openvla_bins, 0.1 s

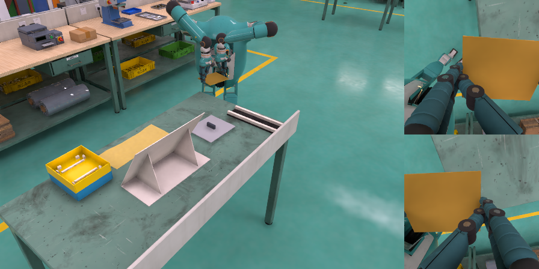R 24 -362 2086, 1 82 57, -77 37 -51, 0, tips 0 23 143, 12 23 158, -12 23 157. L 121 -403 2152, 0 83 56, -78 35 -53, 0, tips 0 -24 142, 12 -23 157, -12 -23 157. Base. Camera 1052, 0 -82 -57

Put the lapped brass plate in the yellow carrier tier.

128 128 128 128 128 128 0 128 128 128 128 128 128 128 128 128 128 128 128 128 128 128 0 128 128 128 128 128 128 128 128 128 128 128 128
